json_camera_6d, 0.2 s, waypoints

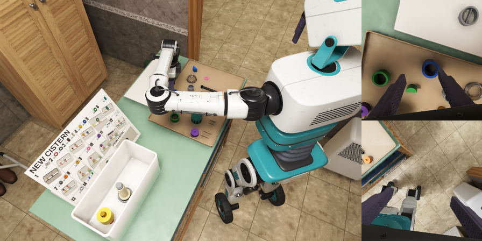R 560 -366 1046, 0 55 83, 95 -25 16, 128. L -43 -165 1229, 2 57 82, 2 -82 57, 70. Base. Camera 1849, 0 -55 -83
{"right": {"position": [0.560, -0.366, 1.046], "rotation": [-0.297, -0.794, 0.530, 0.955, -0.249, 0.161], "gripper": 0.128}, "left": {"position": [-0.043, -0.165, 1.229], "rotation": [-1.000, -0.007, 0.025, 0.020, -0.825, 0.565], "gripper": 0.070}, "base": [0.000, 0.000, 0.000]}

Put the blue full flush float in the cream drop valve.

{"right": {"position": [0.560, -0.366, 1.046], "rotation": [-0.296, -0.794, 0.531, 0.955, -0.249, 0.161], "gripper": 0.128}, "left": {"position": [-0.035, -0.179, 1.245], "rotation": [-0.999, -0.027, 0.028, 0.038, -0.829, 0.558], "gripper": 0.070}, "base": [0.000, 0.000, 0.000]}
